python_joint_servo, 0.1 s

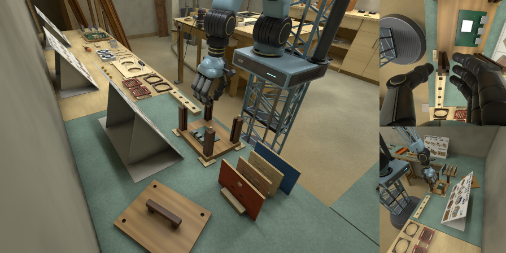R joints -9 15 6 137 -4 26 16, 486 112 133, 4 1 -100, 100 5 4, 42, tips 0 -33 176, 30 29 178, 0 33 178, -30 29 178. Torso joints 546. Base. Camera 949 692 554, -42 -67 -62, -85 52 2
arm.servo_j([-0.163, 0.270, 0.107, 2.383, -0.075, 0.449, 0.287])
arm.gripper.move(0.042)
arm.move_thumb(0.000, -0.033, 0.176)
arm.move_index(0.030, 0.029, 0.178)
arm.move_middle(0.000, 0.033, 0.178)
arm.move_ring(-0.030, 0.029, 0.178)
torso.move(0.546)
base.move(0.000, 0.000, 0.000)

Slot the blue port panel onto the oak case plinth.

arm.servo_j([-0.154, 0.222, 0.116, 2.371, -0.060, 0.510, 0.272])
arm.gripper.move(0.039)
arm.move_thumb(0.000, -0.032, 0.176)
arm.move_middle(0.000, 0.030, 0.178)
